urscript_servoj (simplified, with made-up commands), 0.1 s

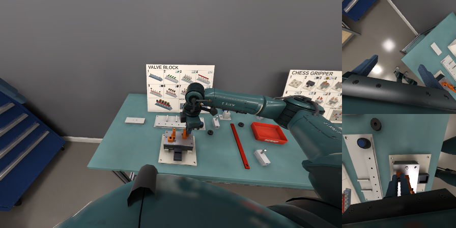R joints 69 42 -78 110 -106 93 -21, 418 -153 958, 0 0 -100, -100 4 0, 8. L joints -3 118 16 111 -69 81 -133, 403 400 1209, 24 8 -97, 34 -94 0, 110. Torso joints 466. Base. Head -10 45. Camera 109 -14 1397, 70 -12 -71, -17 -98 0
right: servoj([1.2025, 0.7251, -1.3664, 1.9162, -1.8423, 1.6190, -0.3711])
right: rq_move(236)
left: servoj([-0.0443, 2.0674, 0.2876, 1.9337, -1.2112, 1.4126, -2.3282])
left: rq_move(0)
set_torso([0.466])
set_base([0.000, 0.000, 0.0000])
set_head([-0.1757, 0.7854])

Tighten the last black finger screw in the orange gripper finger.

right: servoj([1.2058, 0.7257, -1.3705, 1.9161, -1.8405, 1.6164, -0.4228])
right: rq_move(201)
